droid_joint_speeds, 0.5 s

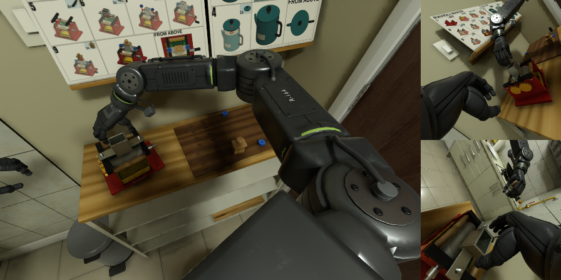R joints 88 34 -93 85 106 -49 -50, 583 -55 185, 24 0 -97, 2 100 1, 64, tips 12 1 104, 18 78 105, 3 77 106, -11 78 102, -23 78 90. L joints 76 62 -87 95 134 -30 -59, 569 185 199, 23 -39 -89, -45 77 -46, 20, tips 12 -23 104, 18 -56 105, 3 -55 105, -10 -56 102, -23 -58 92. Torso joints 737. Base. Head -38 50. Camera 116 -46 603, 51 -40 -76, -62 -79 0

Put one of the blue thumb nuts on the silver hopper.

[0.09, 0.75, -0.15, 0.67, -0.30, 0.18, 0.64, 0.20, 0.000, 0.000, 0.000, 0.000, 0.000, 0.000, 0.000, 0.000, 0.000, 0.000, 0.000, 0.000, 0.000, 0.000, 0.000, 0.00, 0.00, 0.00, -0.01, 0.00, 0.00, -0.01, 0.75, 0.000, 0.000, 0.000, 0.000, 0.000, 0.000, 0.000, 0.000, 0.000, 0.000, 0.000, 0.000, 0.000, 0.000, 0.000, 0.000, 0.000, 0.000, 0.000, 0.00, 0.00]
